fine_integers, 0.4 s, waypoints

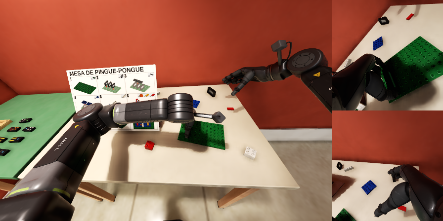R 731 -70 145, -18 68 -71, 97 26 0, 96, tips 15 -12 123, 21 106 124, 4 106 125, -13 107 122, -28 104 102. L 531 74 34, -3 1 -100, -100 -2 3, 41, tips 15 -6 124, 14 -80 125, 6 -45 63, -10 -43 56, -22 -42 51. Base. Head 20 28. Camera 217 31 433, 67 30 -68, 33 -94 -9
73109,-6967,14460,-14908,-19450,-6175,9600,1494,-1204,12306,2110,10565,12424,396,10633,12532,-1253,10668,12163,-2815,10436,10223,53080,7373,3375,22302,-21867,-401,4139,1518,-605,12433,1418,-8015,12463,623,-4474,6294,-986,-4311,5555,-2188,-4200,5059,0,0,0,3496,4877

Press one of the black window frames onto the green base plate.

73139,-6952,14382,-14909,-19443,-6168,9600,1492,-1200,12307,2112,10562,12425,393,10631,12533,-1256,10666,12164,-2816,10434,10224,53045,7426,3154,22284,-21841,-470,4790,1538,-50,12433,1465,-8454,12469,625,-4479,6290,-1001,-4252,5577,-2153,-4200,5058,-2,2,1,3506,4877
